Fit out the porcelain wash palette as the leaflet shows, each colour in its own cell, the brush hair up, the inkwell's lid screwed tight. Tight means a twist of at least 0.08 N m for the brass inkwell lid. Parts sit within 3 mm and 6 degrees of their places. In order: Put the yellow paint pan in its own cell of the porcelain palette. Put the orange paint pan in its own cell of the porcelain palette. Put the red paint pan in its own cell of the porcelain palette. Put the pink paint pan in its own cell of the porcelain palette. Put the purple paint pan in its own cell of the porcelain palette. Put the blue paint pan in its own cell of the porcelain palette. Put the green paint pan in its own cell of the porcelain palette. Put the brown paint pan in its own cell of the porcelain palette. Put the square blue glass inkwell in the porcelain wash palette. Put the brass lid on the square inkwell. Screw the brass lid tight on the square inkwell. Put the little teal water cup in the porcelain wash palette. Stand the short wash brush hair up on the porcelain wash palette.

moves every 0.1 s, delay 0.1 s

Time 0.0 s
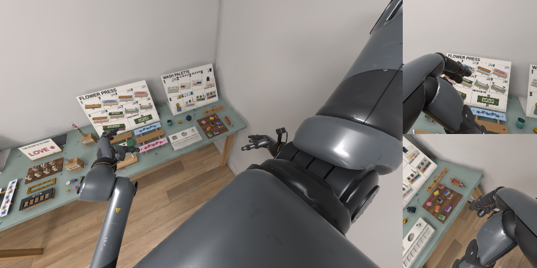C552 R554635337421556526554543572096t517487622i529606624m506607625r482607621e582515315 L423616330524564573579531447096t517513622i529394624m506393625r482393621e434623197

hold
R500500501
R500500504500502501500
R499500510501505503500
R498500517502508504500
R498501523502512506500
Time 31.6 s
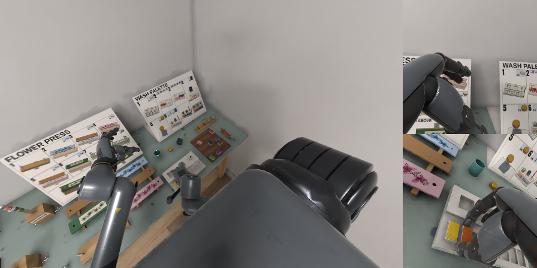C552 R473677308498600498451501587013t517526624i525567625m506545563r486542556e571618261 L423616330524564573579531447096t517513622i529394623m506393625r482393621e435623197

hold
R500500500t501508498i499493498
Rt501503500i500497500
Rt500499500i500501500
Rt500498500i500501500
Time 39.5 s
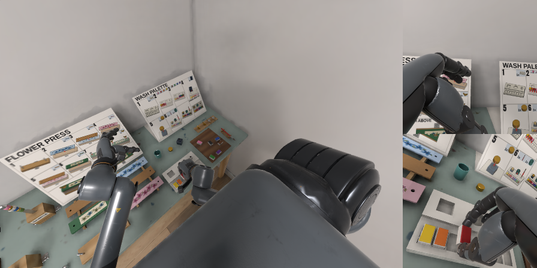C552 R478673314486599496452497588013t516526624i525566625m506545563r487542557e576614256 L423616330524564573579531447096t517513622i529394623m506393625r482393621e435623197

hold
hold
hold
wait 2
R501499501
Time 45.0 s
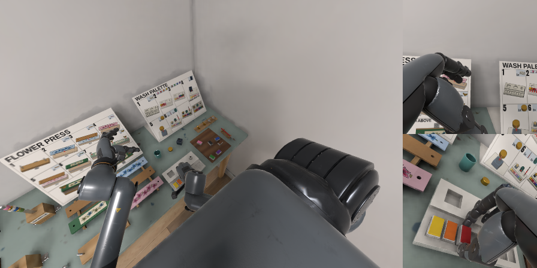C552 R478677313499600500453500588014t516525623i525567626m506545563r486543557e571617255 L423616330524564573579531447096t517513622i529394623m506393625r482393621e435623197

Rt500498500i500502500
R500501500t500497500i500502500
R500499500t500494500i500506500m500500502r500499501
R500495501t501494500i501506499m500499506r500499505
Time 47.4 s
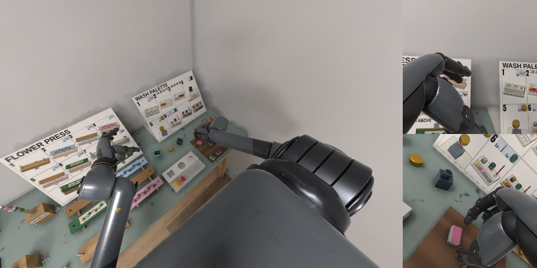C552 R500674371500600500427500568022t516519623i526573625m506544575r487541567e583602299 L423616330524564573579531447096t517513622i529394623m506393625r482393621e434623197

R493507499
R494508499
R497508499
R500509500
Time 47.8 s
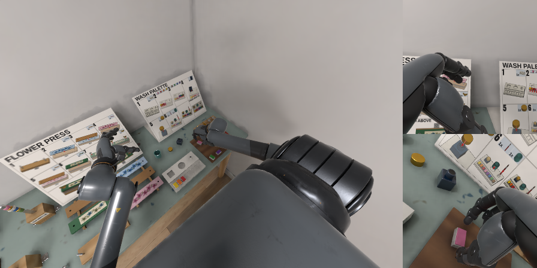C552 R498677371500600500427500568022t516519623i526573625m506544575r487541567e581604299 L423616330524564573579531447096t517513622i529394623m506393625r482393621e435623197

R500508500
R500505500
hold
hold
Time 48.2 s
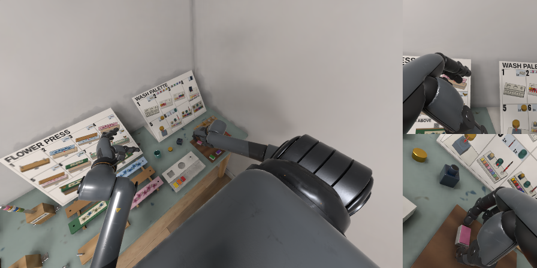C552 R498680370500600500427500568022t516519623i526573625m506544575r487541567e580605298 L423616330524564573579531447096t517513622i529394623m506393625r482393621e434623197

hold
Rt500504500i499496500
hold
Rt500504500
Rt500504500i499496500
hold
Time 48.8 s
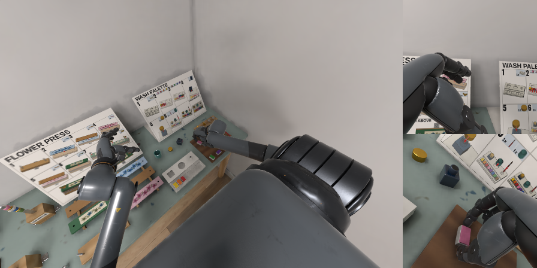C552 R498680370500600500427500568017t517523623i526569625m506544575r487541567e580605298 L423616330524564573579531447096t517513622i529394623m506393625r482393621e434623197

Rt500504500i499496500
Rt500501500i500499500
Rt501504499i500495499m500500499r500500499
Rt501508498i499492497m500500497r500500497
Rt501510498i499491497
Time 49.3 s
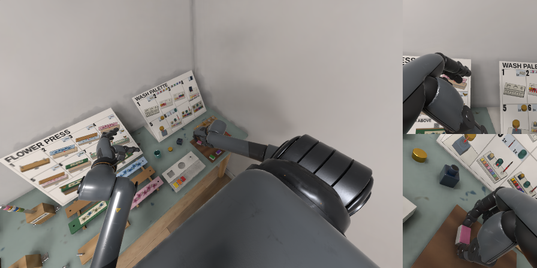C552 R498680370500600500427500568014t516524624i525567625m506544575r487541566e580605298 L423616330524564573579531447096t517513622i529394623m506393625r482393621e434623197

Rt501507499i500494499
Rt501502500i500499500m500500501r500500501
Rt500499500i500501500m500500502r500500502
Rt500498500i500502500
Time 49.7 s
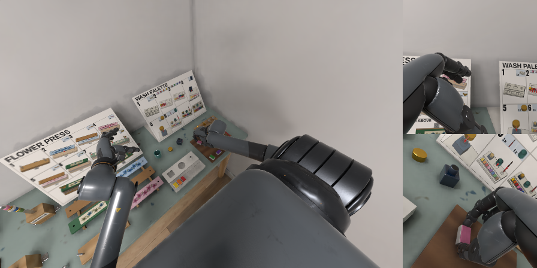C552 R498680370500600500427500568013t516525623i525567625m506544572r487541564e580605298 L423616330524564573579531447096t517513622i529394623m506393625r482393621e434623197

Rt500497500i500502500
R500499499500499500500t500497500i500503500
R500498499t500496500i500504500
R500498499m500500501r500500501
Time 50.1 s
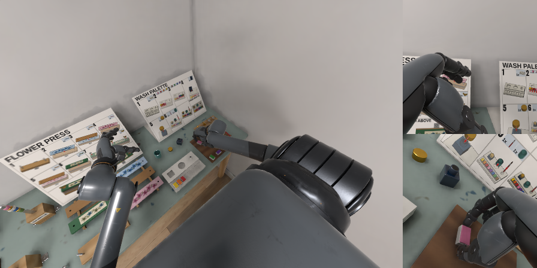C552 R498680370500600500426500568017t516522623i526569625m506544574r487541566e580605298 L423616330524564573579531447096t517513622i529394623m506393625r482393621e434623197

Rt501498500
Ri500501500
hold
Rt500503500i500498500
Rt500505500i500496500
R500500500500499500500
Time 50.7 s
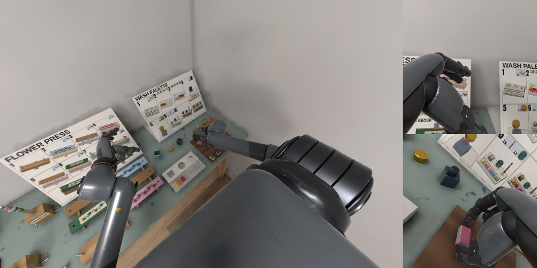C552 R498679370500600500426500567021t517520623i526573625m506544575r487541567e580605298 L423616330524564573579531447096t517513622i529394623m506393625r482393621e434623197

Rt500504500i500496500
R500500500500500500500t500503500i500496500
Rt500503500i500496500
Rt500501500i500499500
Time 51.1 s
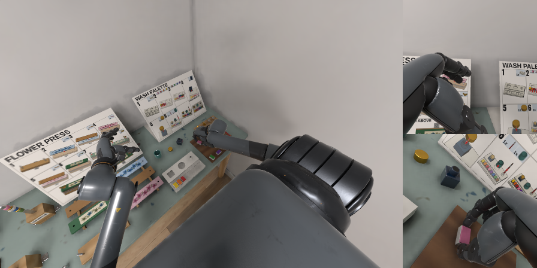C552 R498679370500600500426500567014t517525623i525568625m506544575r487541567e580605299 L423616330524564573579531447096t517513622i529394623m506393625r482393621e434623197

Rt501505499i500495499m500500498r500500499
R500500500t501509498i499491497m500500497r500500497
hold
Rt501511498i499490497m500500497r500500497
R499498499m500500497r500500497
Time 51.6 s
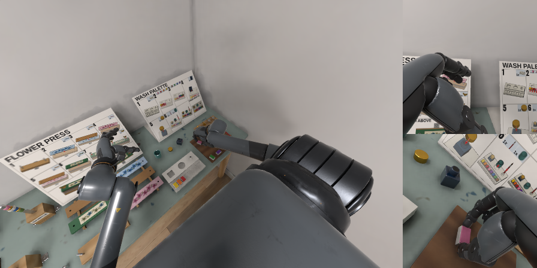C552 R498679370500600500426500567013t516526623i525566624m506544572r487541564e580605299 L423616330524564573579531447096t517513622i529394623m506393625r482393621e434623197

R498487496500501501500m500500497
R497475490500502501500m500500497r500500497
R493473475499504502500
R490478460498507503500m500500497r500500497
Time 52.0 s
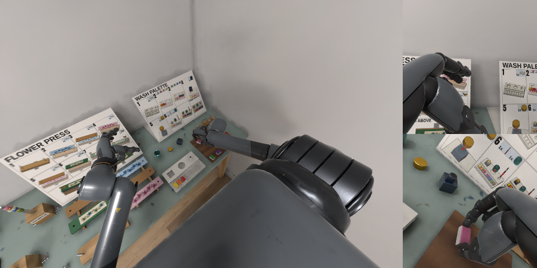C552 R497674368499600500427499568012t516526623i525566624m506544569r487541561e582604297 L423616330524564573579531447096t517513622i529394623m506393625r482393621e434623196

R487486451498508503500
R485494449498509503500t503510498m500500497r500501498
R485499448498509503500
R485501448498508504500
